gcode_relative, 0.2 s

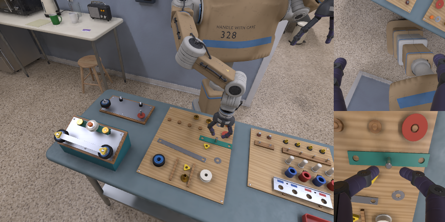R 414 -140 952, -1 0 -100, 46 89 0, 30, tips 0 -24 146, 0 23 147. L 282 203 1341, 0 0 -100, 0 -100 0, 126, tips 0 75 146, 0 -74 147. Base. Camera 915 -449 1653, -70 8 -71, 11 99 0

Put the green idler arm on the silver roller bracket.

T1 G91 G1 X0.8 Y1.4 Z-0.5 A0.0 B0.0 C0.0 S29.6
